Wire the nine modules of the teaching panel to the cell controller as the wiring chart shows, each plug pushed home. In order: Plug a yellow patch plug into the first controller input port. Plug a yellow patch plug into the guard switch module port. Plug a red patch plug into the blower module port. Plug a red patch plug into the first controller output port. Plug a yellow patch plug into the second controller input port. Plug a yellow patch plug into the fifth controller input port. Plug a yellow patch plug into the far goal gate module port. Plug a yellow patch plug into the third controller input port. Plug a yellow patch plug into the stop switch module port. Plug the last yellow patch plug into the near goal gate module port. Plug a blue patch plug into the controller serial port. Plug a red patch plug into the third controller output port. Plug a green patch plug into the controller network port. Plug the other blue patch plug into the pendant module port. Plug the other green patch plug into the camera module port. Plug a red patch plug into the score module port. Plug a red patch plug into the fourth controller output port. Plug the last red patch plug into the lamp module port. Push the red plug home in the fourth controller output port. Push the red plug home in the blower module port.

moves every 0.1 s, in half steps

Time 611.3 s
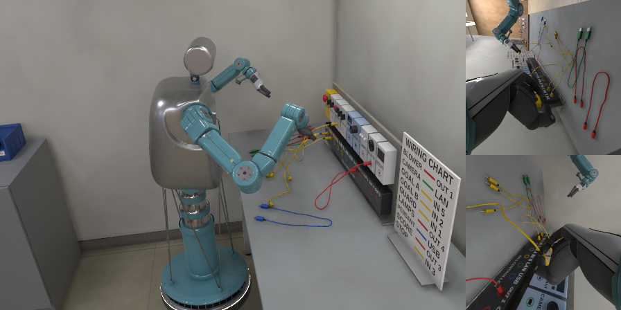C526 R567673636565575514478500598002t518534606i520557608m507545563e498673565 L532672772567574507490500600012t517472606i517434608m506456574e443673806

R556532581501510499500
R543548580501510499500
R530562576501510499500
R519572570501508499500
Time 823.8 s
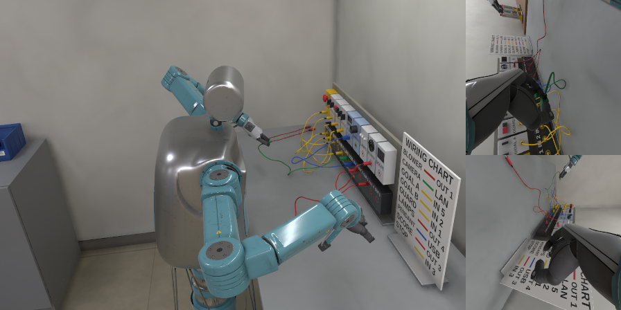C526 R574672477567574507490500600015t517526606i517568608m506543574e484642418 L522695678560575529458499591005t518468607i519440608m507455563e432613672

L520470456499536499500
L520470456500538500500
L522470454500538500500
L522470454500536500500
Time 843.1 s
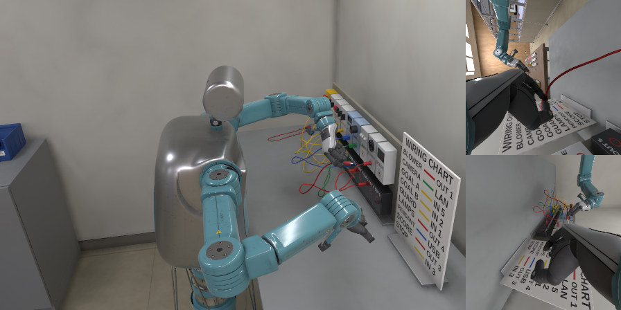C526 R574672477567574507490500600015t517526606i517568608m506543574e484642418 L581666561562575475537500593002t518466606i519443608m507455563e532643657

L539506517499462499500t500493496i501507496
L536510518500462500500
L532516519500464500500
L517530519500466500500
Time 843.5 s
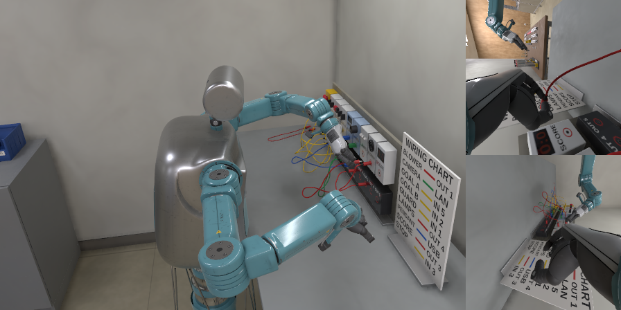C526 R574672477567574507490500600015t517526606i517568608m506543574e484642418 L589668565566574493510500599002t517466606i518443608m507455563e532642657

L506546522500468500500
L520560522500474500500e499526501
L542562520501484499500
L548548513
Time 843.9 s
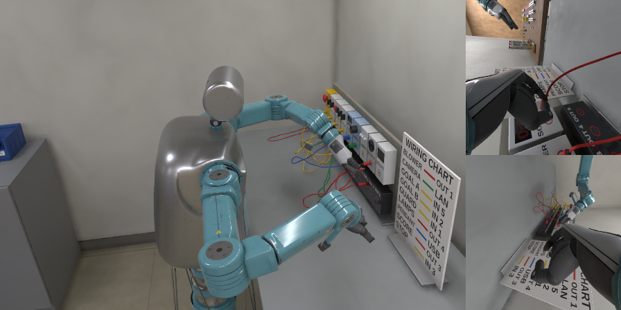C526 R574672477567574507490500600015t517526606i517568608m506543574e484642418 L594680570567574505492500600002t517466606i518443608m507455563e532647657

L543528507500498500500t501492496
L526512502t500493496
L511504500
hold
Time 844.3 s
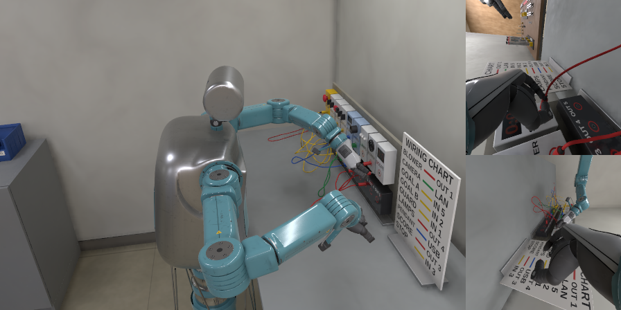C526 R574672477567574507490500600015t517526606i517568608m506543574e484642418 L600683571567574506491500600002t517466606i518443608m507455563e533649655

L500500500t501493497
hold
hold
L508502500499502507500
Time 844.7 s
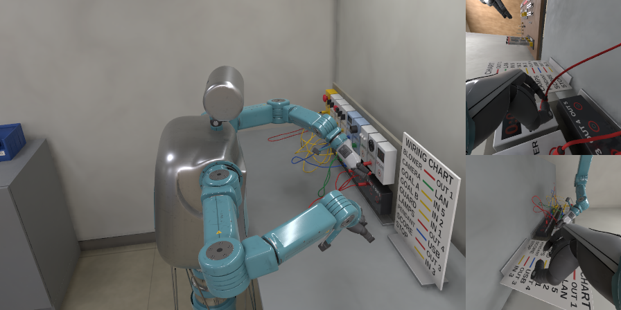C526 R574672477567574507490500600015t517526606i517568608m506543574e484642418 L600683571567574506491500600002t517466606i518443608m507455563e533649655

L516500498499504513500
L518498498
L517498500500500503500e507490490
L516500501e504492493
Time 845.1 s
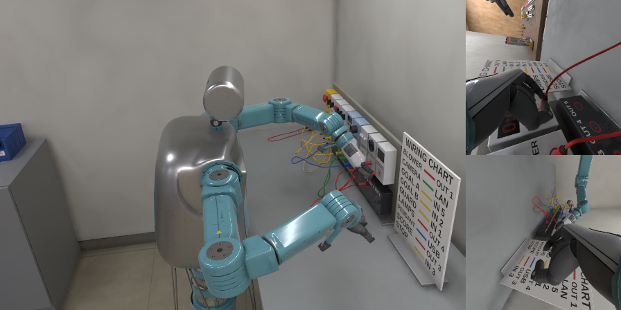C526 R574672477567574507490500600015t517526606i517568608m506543574e484642418 L603684571562578505492500600002t517466606i518443608m507455563e535648653

L513500501
L510500501
L508500500
L507500501
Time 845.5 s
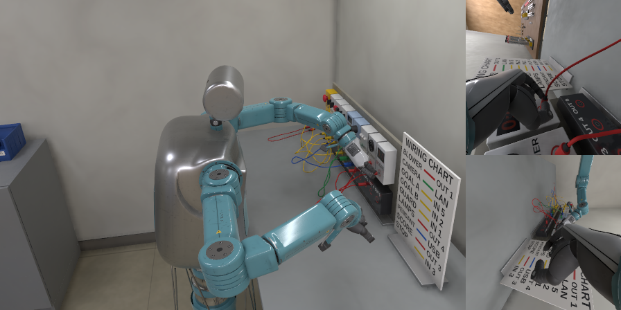C526 R574672477567574507490500600015t517526606i517568608m506543574e484642418 L606684571562578505492500600002t518466606i518443608m507455563e535647651

L507500501
L507500501t500491495i502508495
Lt500490495i502510495
Lt500488494i502511494
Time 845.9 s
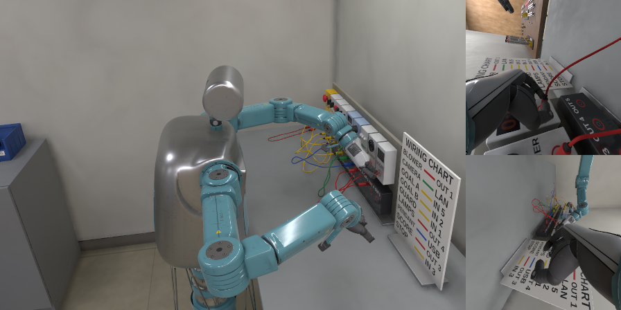C526 R574672477567574507490500600015t517526606i517568608m506543574e484642418 L606684571562578505492500600002t518466606i519443607m507455563e536647651

Lt500487493i502512493
Lt501485492i503514492
Lt501484491i503514491
hold
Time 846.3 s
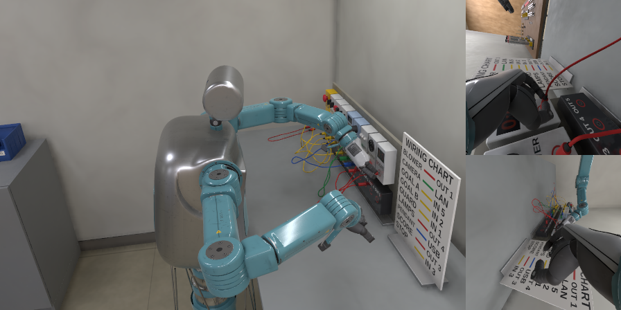C526 R574672477567574507490500600015t517526606i517568608m506543574e484642418 L606684571562578505492500600002t518466606i519443607m507455563e536647651

L506500503
L507500504
L511500505
L516500507
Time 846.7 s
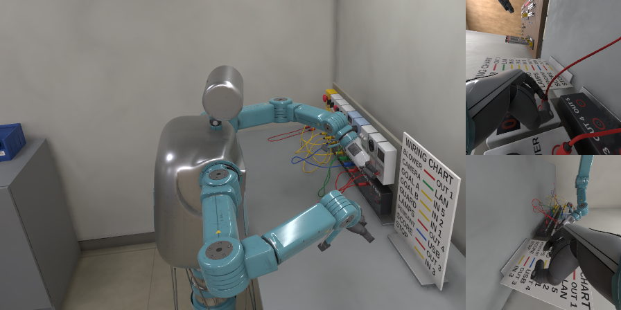C526 R574672477567574507490500600015t517526606i517568608m506543574e484642418 L607684571562578505493500600002t518466606i519443607m507455563e536647651

L519500507
L520500508
L520502508
L521502507
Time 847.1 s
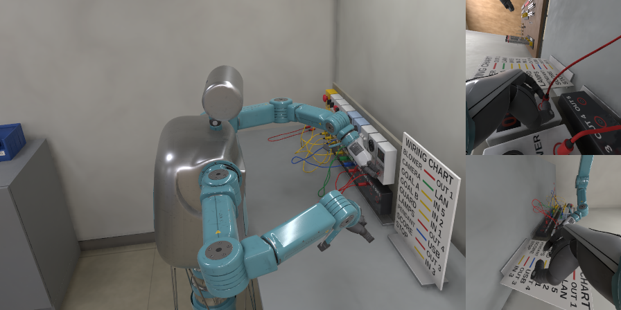C526 R574672477567574507490500600015t517526606i517568608m506543574e484642418 L608683571562578504493500600002t520466606i519443607m507455563e536647650

L520502505
L517500505
hold
hold
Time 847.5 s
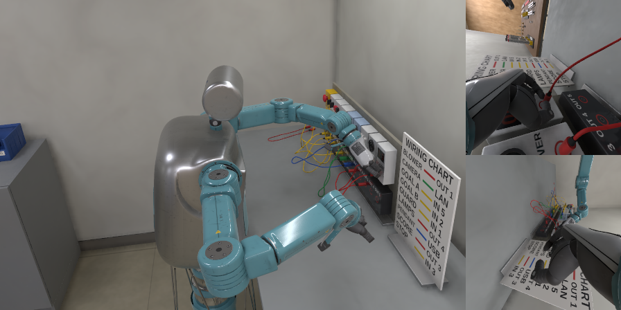C526 R574672477567574507490500600015t517526606i517568608m506543574e484642418 L610683572562578505493500600002t519466606i519443606m507455563e537647650

hold
hold
L509504505500500500500
hold
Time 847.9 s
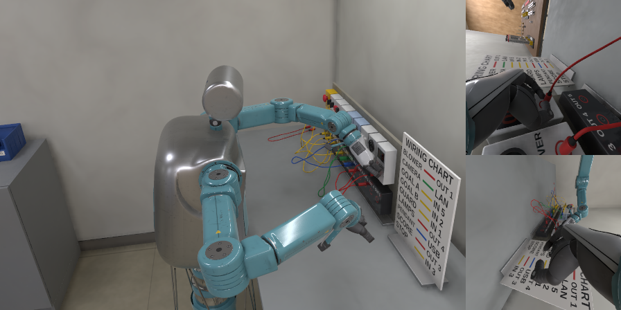C526 R574672477567574507490500600015t517526606i517568608m506543574e484642418 L610683572562578504493500600002t519466606i519443606m507455563e537647650

L510502504
L513502504
hold
L514502505
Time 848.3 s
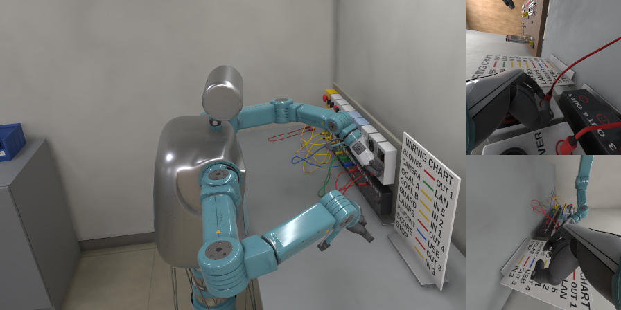C526 R574672477567574507490500600015t517526606i517568608m506543574e484642418 L610683572562578504493500600002t519466606i519444606m507455563e537647649

Lt499484491i502513493
hold
L510504504
hold
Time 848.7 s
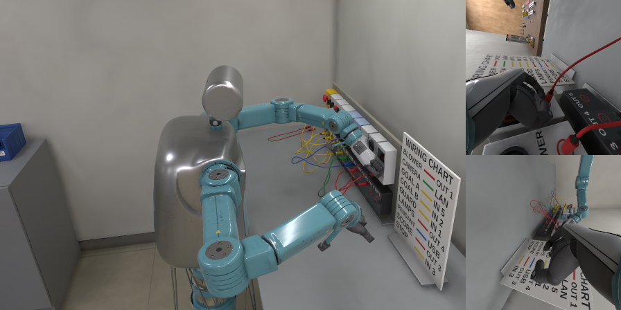C526 R574672477567574507490500600015t517526606i517568608m506543574e484642418 L611683572562578504493500600001t517466606i520443607m507455563e537647649

hold
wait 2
L506504503
L503504503t501488494i500511494
L501502501t500496498i500504498
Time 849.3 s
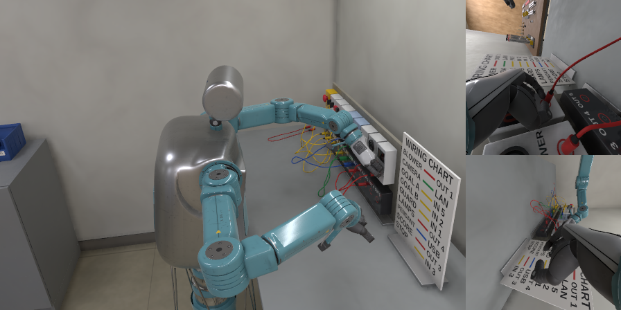C526 R574672477567574507490500600015t517526606i517568608m506543574e484642418 L611683572562578504493500600001t516465606i519443607m507455563e537647649

L501502501t501501500i501499500
Lt501502500i501498500
Lt500503501i500497500
Lt500503500i501497500
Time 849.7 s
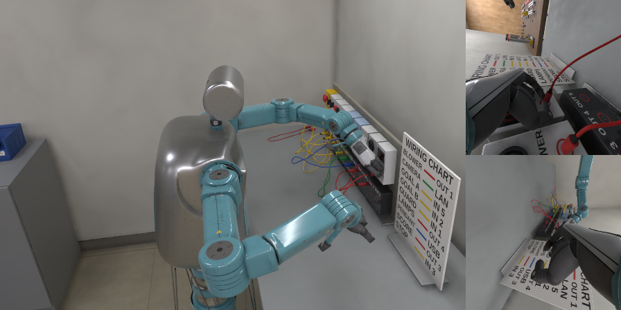C526 R574672477567574507490500600015t517526606i517568608m506543574e484642418 L611683572562578505493500600004t517467606i520442607m507455563e537647649

Lt500503500i500495501m500501504
Li499496501m500502507
Lt501501500m500501509
Li498499500
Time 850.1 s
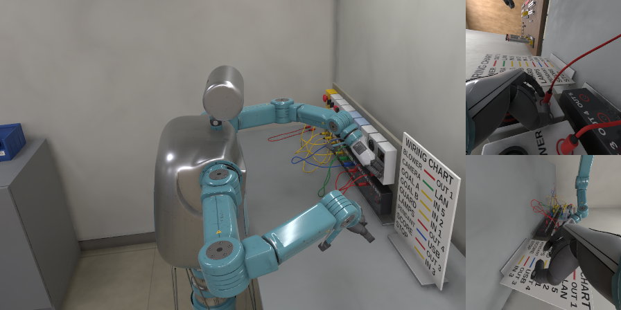C526 R574672477567574507490500600015t517526606i517568608m506543574e484642418 L611683572562578505493500600008t517470606i519437608m507457569e537647649

Li499499500m499499505
L497500500
L480506500501498496500
L465512499501498490500t500497500i500503500m500500501
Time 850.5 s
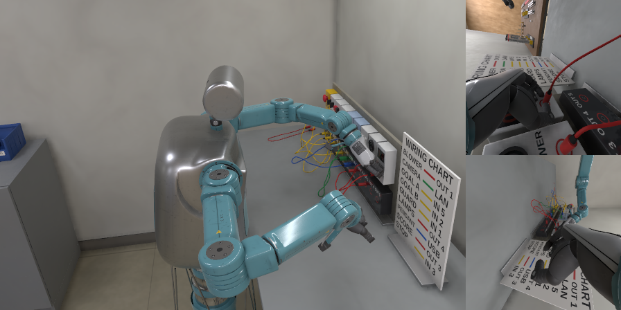C526 R574672477567574507490500600015t517526606i517568608m506543574e484642418 L609683572563577505492500600009t518470606i518436608m506456574e536648650

L463512498500498492500t500495500i500505500
L474508498500498494500i500505500
L487504499i500505500e496498507
Li501505500
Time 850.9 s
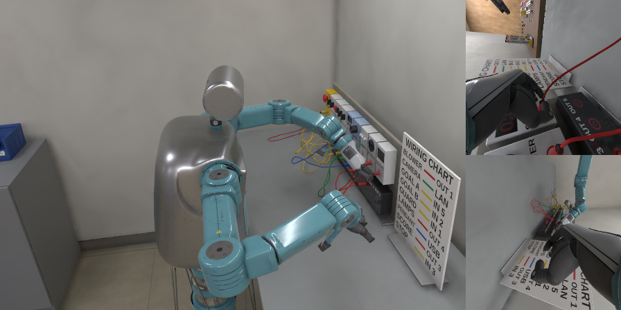C526 R574672477567574507490500600015t517526606i517568608m506543574e484642418 L604685572567574506491500600002t518465606i518441608m506456574e534649654

Lt500499500i501505500
Lt500498500i501505500
Lt500497500i500500499
L503500500t500497500
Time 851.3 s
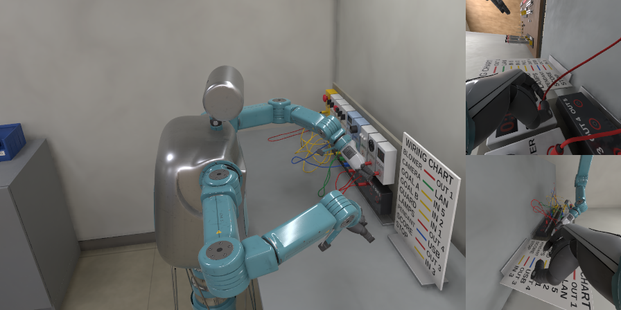C526 R574672477567574507490500600015t517526606i517568608m506543574e484642418 L604685572567574506491500600000t518464606i519445609m506456574e534649654

L504498501t501496497i501506496m500500499
L507496501t501491494i502513493m500500497
L510494501t502486491i503517490
L511494503m500500497
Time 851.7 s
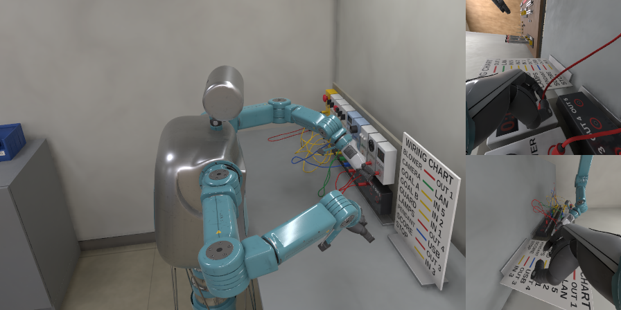C526 R574672477567574507490500600015t517526606i517568608m506543574e484642418 L604685572566575506491500600000t518462605i520447607m506456572e534649653

L514496502t501487493m500500497
L516498504i502514492m500500497
L518498504m500500497
L520498505m500500497
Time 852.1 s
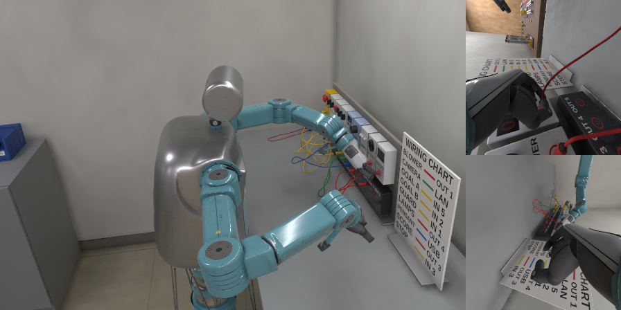C526 R574672477567574507490500600015t517526606i517568608m506543574e484642418 L605684571566575506491500600000t519462604i520447606m506456568e535648653

hold
Lm500500497
hold
Lm500500497
hold
Li502513492m500499499
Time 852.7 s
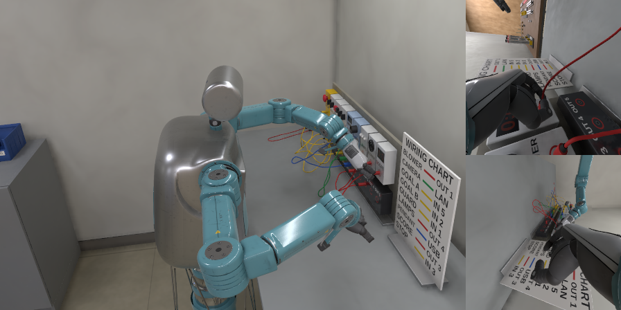C526 R574671477567574507490500600015t517526606i517568608m506543574e484642418 L605684571566575506491500600000t519462604i520448606m506456564e535649652

L511498505t500492496i501507495m500500502
L506498503t499502501i499496500m500500506
L504498501500500500500t499509502i498488501m500502508
L499498501t499510503i498487502m500500504
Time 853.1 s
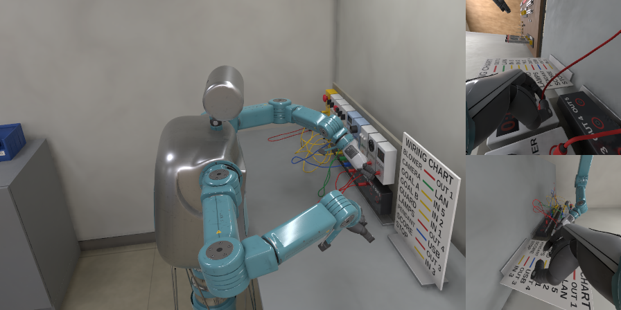C526 R574672477567574507490500600015t517526606i517568608m506543574e485642418 L605684571566574506491500600000t519464604i519444606m506457569e535649653

L487492499t499509502i498488502m500500502
L473486496500500500500i499494501m500500502
L460472495t500501500i500499500m500500504
L448464497e489478520
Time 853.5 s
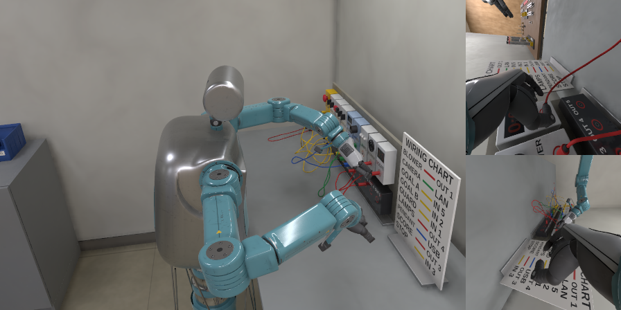C526 R574672477567574507490500600015t517526606i517568608m506543574e485642418 L600681571567574506491500600013t518472606i517432608m506457572e534648655

L436458500i500502500e485474524
L431460509e480478530
L433470521e471484539
L437484534e464490543
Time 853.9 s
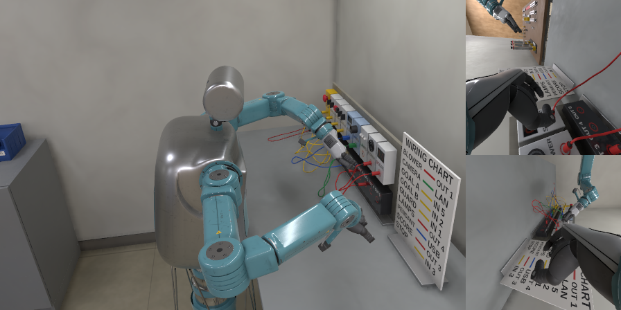C526 R574672477567574507490500600015t517526606i517568608m506543574e484642418 L586673573567574506491500600012t518472606i517434608m506457574e529643661

L450492535
L464496529
L481500515
hold
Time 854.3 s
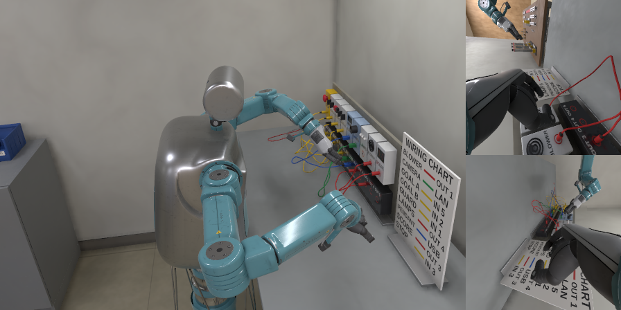C526 R574672477567574507490500600015t517526606i517568608m506543574e484642418 L578672579567574506491500600012t518472606i517434608m506457574e523643668

hold
hold
B499502500
B499508500
